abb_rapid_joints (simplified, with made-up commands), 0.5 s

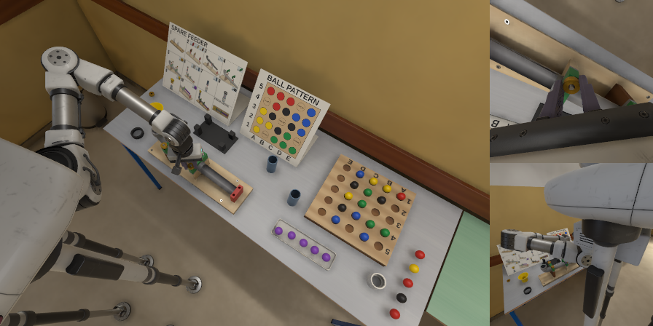R joints -41 104 104 141 92 71 55, 510 -136 881, 0 0 -100, -45 89 0, 25. Torso joints 666. Base. Camera 176 -497 1770, 42 18 -89, 37 -93 -1
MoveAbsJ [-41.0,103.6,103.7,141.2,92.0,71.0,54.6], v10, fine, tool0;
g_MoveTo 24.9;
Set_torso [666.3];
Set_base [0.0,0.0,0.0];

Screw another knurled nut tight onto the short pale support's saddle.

MoveAbsJ [-41.1,104.0,103.9,141.5,92.4,70.5,68.9], v10, fine, tool0;
g_MoveTo 0.4;
Set_base [0.1,0.1,0.0];
